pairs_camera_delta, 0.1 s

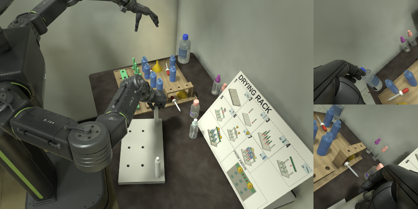R -1 9 997, -1 64 76, 87 -37 32, 11, tips 13 25 104, 20 48 106, 4 48 105, -9 36 47, -18 35 42. L -47 -358 1138, 13 71 70, -97 25 -7, 81, tips 13 10 103, 18 -89 104, 3 -90 105, -11 -90 102, -24 -88 86. Base. Camera 875, -1 -67 -75

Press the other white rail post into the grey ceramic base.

R: position x=+0 y=-2 z=-2 grip=-11 thumb thumb_x=+1 thumb_y=+7 thumb_z=-2 index index_x=-1 index_y=-4 index_z=-2 middle middle_x=+0 middle_y=-2 middle_z=-1 ring ring_x=+0 ring_y=+0 ring_z=+0 little little_x=+0 little_y=+0 little_z=+0 | L: position x=+0 y=+0 z=+0 | base forward=+0 left=+0 turn_left=+0.0
